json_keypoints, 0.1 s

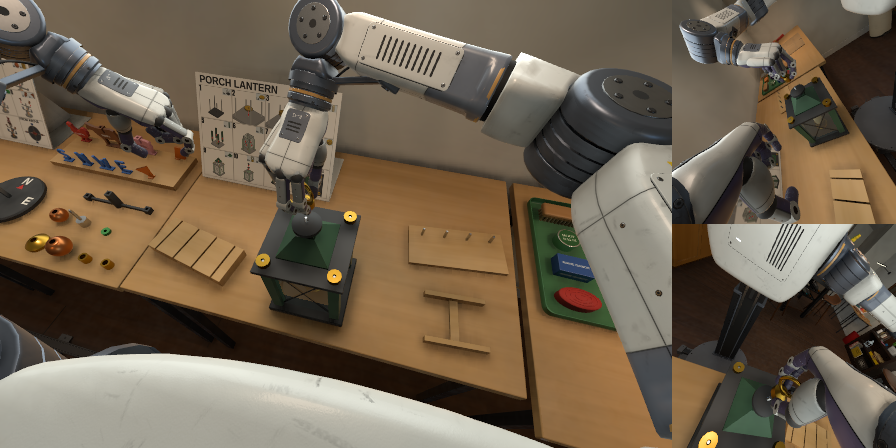R 398 133 1093, -4 -3 -100, -97 24 3, 18, tips 15 30 124, 24 63 125, 7 64 125, -10 43 56, -22 42 51. L 426 395 1103, 0 0 -100, -25 97 0, 37, tips 15 -11 113, 15 -82 113, 6 -43 74, -10 -40 66, -22 -39 60. Base. Head 14 55. Camera 120 18 1450, 56 14 -82, 24 -97 0
{"right": {"points": [402.7, 136.6, 1212.9, 416.2, 128.7, 1092.4, 379.0, 137.8, 1093.8], "thumb": [15.4, 30.0, 124.1], "index": [23.7, 62.7, 125.0], "middle": [6.5, 63.9, 125.2], "ring": [-10.1, 42.6, 55.8], "little": [-21.7, 41.8, 50.9]}, "left": {"points": [426.0, 394.5, 1223.3, 418.9, 422.0, 1103.4, 432.8, 367.2, 1103.3], "thumb": [15.3, -11.2, 112.5], "index": [15.1, -82.0, 113.0], "middle": [6.4, -43.5, 73.7], "ring": [-9.6, -40.4, 66.0], "little": [-21.6, -39.2, 59.6]}, "base": [0.0, 0.0, 0.000], "head": [0.240, 0.961]}

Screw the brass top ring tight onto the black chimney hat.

{"right": {"points": [401.8, 139.8, 1188.9, 408.2, 134.1, 1068.7, 385.6, 138.2, 1069.5], "thumb": [16.4, 39.3, 121.9], "index": [22.6, 57.4, 123.3], "middle": [6.5, 59.7, 123.8], "ring": [-10.6, 42.1, 56.2], "little": [-21.2, 41.4, 51.4]}, "left": {"points": [426.1, 393.6, 1223.5, 419.0, 421.2, 1103.6, 432.9, 366.3, 1103.5], "thumb": [15.6, -11.3, 112.4], "index": [15.1, -82.1, 113.0], "middle": [6.4, -43.4, 73.1], "ring": [-9.6, -40.4, 65.8], "little": [-21.4, -39.3, 59.2]}}
